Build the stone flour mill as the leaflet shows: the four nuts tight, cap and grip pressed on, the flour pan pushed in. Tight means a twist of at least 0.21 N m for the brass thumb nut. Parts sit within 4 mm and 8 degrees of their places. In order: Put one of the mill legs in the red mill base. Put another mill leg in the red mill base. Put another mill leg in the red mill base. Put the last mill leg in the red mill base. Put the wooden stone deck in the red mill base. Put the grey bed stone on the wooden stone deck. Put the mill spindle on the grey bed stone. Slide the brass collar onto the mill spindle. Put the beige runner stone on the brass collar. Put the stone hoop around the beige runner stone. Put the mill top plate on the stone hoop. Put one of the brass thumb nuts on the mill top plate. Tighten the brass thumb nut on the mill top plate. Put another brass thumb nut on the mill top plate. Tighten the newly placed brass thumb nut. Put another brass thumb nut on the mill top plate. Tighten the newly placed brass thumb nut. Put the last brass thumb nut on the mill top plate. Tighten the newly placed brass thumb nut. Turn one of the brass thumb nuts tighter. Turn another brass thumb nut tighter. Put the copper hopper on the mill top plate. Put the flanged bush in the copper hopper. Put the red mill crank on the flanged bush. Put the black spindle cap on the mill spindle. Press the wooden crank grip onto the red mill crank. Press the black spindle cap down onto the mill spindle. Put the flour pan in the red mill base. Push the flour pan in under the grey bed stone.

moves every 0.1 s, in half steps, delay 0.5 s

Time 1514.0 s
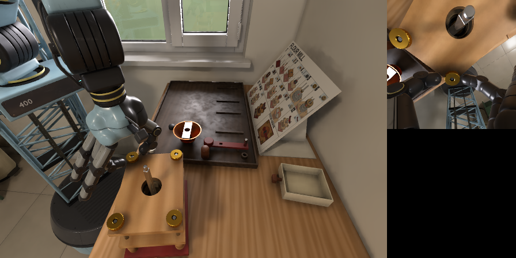C540 R455585325500600501425500433039t500468658i530625657m500530660r470625657e410431390

Rm500496500
R500498500t500503500m500496500
Rt500502500m500496500
Rt500502500m500496500
Rt500503500m500501500
Rt500503500
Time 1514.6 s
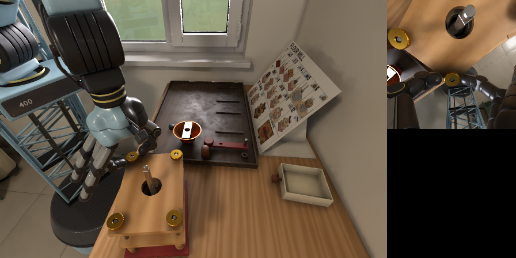C540 R455585325500600501425500433034t500471658i530625657m500528660r470625657e410432390

Rt500504500
Rt500500499i500499501m500494498r500499501
Rt500503497i500493506m500489496r500493506
Rt500505496m500486494
R500500500i500492506m500488495r500492506
Rt500504498i500492506m500492497r500492506
Rt500503499i500492506m500494498r500492506
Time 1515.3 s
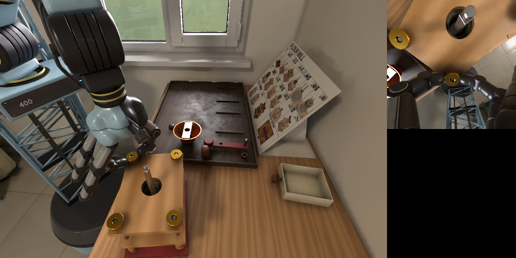C540 R455585325500600501425501433028t500476658i530625657m500527660r470625657e410432390

Ri500492505r500492505
Ri500492505r500492505
Ri500492505r500492505
Ri500492505r500492505
Ri500492505r500492505
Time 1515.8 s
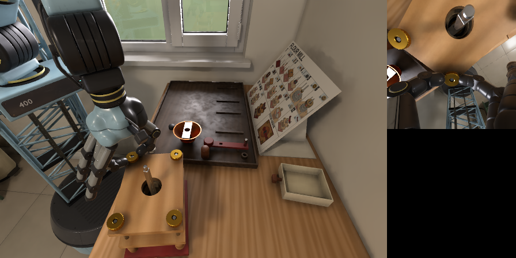C540 R455585325500600501425501434025t500476657i530614665m500524659r470614665e410432390

hold
R500500500500502500500t500502499i500497501m500495498r500496502
R500500500500512500500r500499500
R500500500500522500500
R501500502500528500500i500498501r500499500
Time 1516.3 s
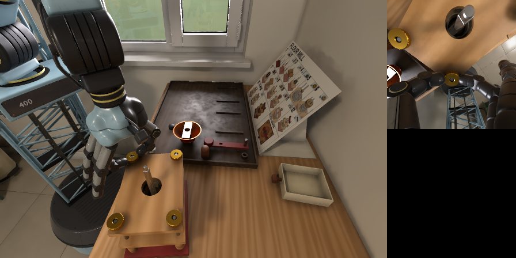C540 R455585325500600501425501434025t500476657i530602673m500524660r470603673e410432390

R501500502500530500500i500497501m500494498r500497501
R501500502500530500500t500503499m500492497
R501500502500528500500t500504498m500491496
R500500500498528501500t500505498m500490496
R498500501498530501500t500505498m500489495
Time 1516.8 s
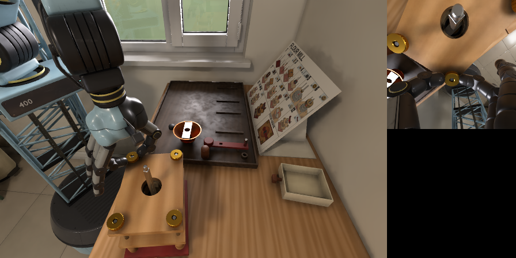C540 R455585325500600501419501442025t500475657i530598675m500524660r470598675e411432391

R500500503500530500500t500506498m500488495
R501500502500530500500e514508517
R500498500501528502500m500487495
R500498503500528500500t500506497
R498498501500528500500
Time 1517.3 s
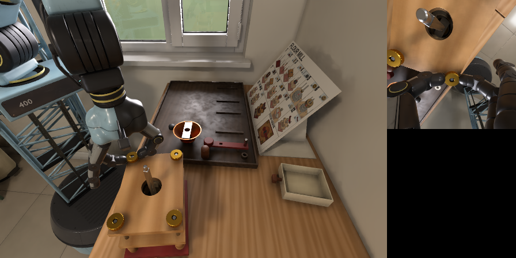C540 R455585325500600501407500465024t500476657i530595676m500524660r470595676e413433394

R498498501500530500500
R501500502500530500500
R501500502500530500500
R500500503498528501500
R501500502498528501500
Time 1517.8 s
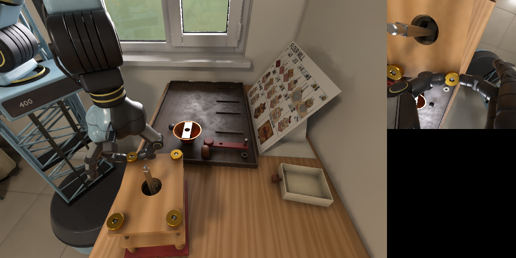C540 R455585325500600501401500490024t500476657i530595676m500523660r470595676e415434397

R501500502500528500500
R500500500500530500500
R500500500501530502500
R500500503501528502500
R501500502500518500500
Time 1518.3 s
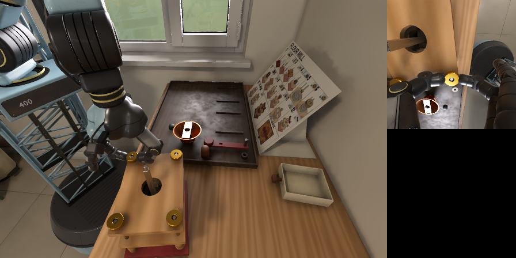C540 R455585325500600501401500516024t500476657i530595676m500523660r470595676e418436400

hold
hold
Rt500505498m500491496
Rt500502500m500497499
Rt500499500m500500501
